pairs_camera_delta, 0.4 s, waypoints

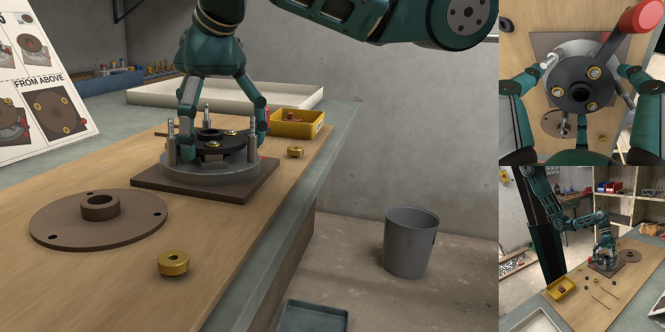R -56 -43 608, -2 94 34, 64 27 -72, 123, tips 0 -71 153, 59 34 153, -60 35 153. Base. Camera 237, 2 -94 -34

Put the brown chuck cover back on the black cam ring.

position x=+0 y=-4 z=-2 grip=+2 thumb thumb_x=+0 thumb_y=+1 thumb_z=+0 index index_x=+2 index_y=+1 index_z=+0 middle middle_x=-2 middle_y=+1 middle_z=+0
